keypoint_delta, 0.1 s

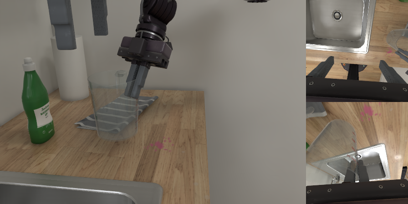R -52 201 571, -31 84 -44, 87 7 -48, 7. L -93 44 375, 0 100 0, 16 0 99, 110. Camera 360, -1 37 93, 100 3 0

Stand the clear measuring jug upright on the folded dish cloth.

R496499553506500496494500503 L500500501
